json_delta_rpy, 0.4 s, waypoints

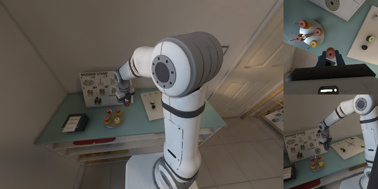R 446 204 178, 1 -1 -100, 52 -85 1, 30. Base. Camera 6 143 671, 72 -6 -69, -9 -100 0

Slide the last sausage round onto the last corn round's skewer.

{"arm": {"position": {"x": -42.5, "y": 78.9, "z": -2.0}, "rotation": {"roll": 0.3, "pitch": 0.2, "yaw": 0.1}, "grip": 0.00}, "base": {"forward": -0.1, "left": 0.1, "turn_left": 0.0}}
